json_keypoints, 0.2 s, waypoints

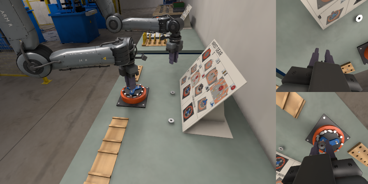R 290 -35 104, 1 0 -100, -75 66 0, 25. L 507 237 120, 0 1 -100, -70 -71 0, 24. Base. Camera 467 -615 506, -19 78 -59, 98 18 -7
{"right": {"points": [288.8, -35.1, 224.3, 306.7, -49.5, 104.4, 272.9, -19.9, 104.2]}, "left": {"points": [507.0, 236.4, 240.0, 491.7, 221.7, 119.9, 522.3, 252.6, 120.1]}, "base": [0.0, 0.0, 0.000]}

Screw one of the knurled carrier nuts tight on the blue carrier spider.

{"right": {"points": [287.5, -30.5, 217.0, 296.3, -36.2, 97.0, 280.5, -23.8, 97.0]}, "left": {"points": [507.2, 235.9, 240.0, 491.6, 221.3, 119.9, 522.6, 251.9, 120.0]}, "base": [0.3, -0.5, 0.000]}
